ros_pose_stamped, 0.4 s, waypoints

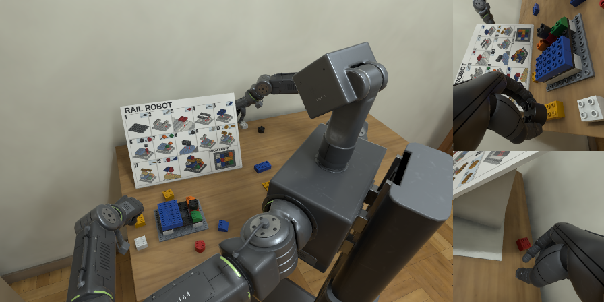R 528 -361 106, -1 0 -100, 90 43 0, 4, tips 13 27 105, 13 51 105, 6 36 62, -8 34 55, -18 33 50. L 485 245 94, 42 -10 -90, -4 99 -12, 24, tips 10 -20 104, 19 -57 105, 6 -56 105, -9 -36 47, -18 -35 42. Base. Camera -18 502 789, 43 -63 -64, -80 -59 4
right_pose: {position: {x: 0.5281, y: -0.3610, z: 0.1061}, orientation: {x: -0.536, y: -0.845, z: 0.001, w: 0.002}}
right_gripper: {position: 0.0040}
right_thumb: {thumb_x: 0.0125, thumb_y: 0.0272, thumb_z: 0.1049}
right_index: {index_x: 0.0131, index_y: 0.0513, index_z: 0.1052}
right_middle: {middle_x: 0.0055, middle_y: 0.0365, middle_z: 0.0624}
right_ring: {ring_x: -0.0084, ring_y: 0.0338, ring_z: 0.0555}
right_little: {little_x: -0.0181, little_y: 0.0332, little_z: 0.0500}
left_pose: {position: {x: 0.4853, y: 0.2450, z: 0.0937}, orientation: {x: -0.032, y: 0.975, z: -0.056, w: 0.212}}
left_gripper: {position: 0.0240}
left_thumb: {thumb_x: 0.0104, thumb_y: -0.0197, thumb_z: 0.1041}
left_index: {index_x: 0.0195, index_y: -0.0568, index_z: 0.1053}
left_middle: {middle_x: 0.0059, middle_y: -0.0558, middle_z: 0.1053}
left_ring: {ring_x: -0.0088, ring_y: -0.0359, ring_z: 0.0473}
left_little: {little_x: -0.0183, little_y: -0.0349, little_z: 0.0424}
base: {forward: 0.0000, left: 0.0000, turn_left: 0.000}

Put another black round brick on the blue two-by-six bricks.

right_pose: {position: {x: 0.5281, y: -0.3607, z: 0.1063}, orientation: {x: -0.533, y: -0.846, z: 0.002, w: 0.002}}
right_gripper: {position: 0.0037}
right_thumb: {thumb_x: 0.0139, thumb_y: 0.0271, thumb_z: 0.1050}
right_index: {index_x: 0.0131, index_y: 0.0513, index_z: 0.1054}
right_middle: {middle_x: 0.0054, middle_y: 0.0364, middle_z: 0.0630}
right_ring: {ring_x: -0.0084, ring_y: 0.0334, ring_z: 0.0558}
right_little: {little_x: -0.0179, little_y: 0.0332, little_z: 0.0501}
left_pose: {position: {x: 0.4434, y: 0.1542, z: 0.0973}, orientation: {x: 0.042, y: 0.979, z: -0.069, w: 0.190}}
left_gripper: {position: 0.0090}
left_thumb: {thumb_x: 0.0153, thumb_y: -0.0457, thumb_z: 0.0951}
left_index: {index_x: 0.0181, index_y: -0.0422, index_z: 0.1003}
left_middle: {middle_x: 0.0044, middle_y: -0.0442, middle_z: 0.1005}
left_ring: {ring_x: -0.0090, ring_y: -0.0361, ring_z: 0.0472}
left_little: {little_x: -0.0177, little_y: -0.0340, little_z: 0.0431}
base: {forward: -0.0002, left: -0.0001, turn_left: 0.001}
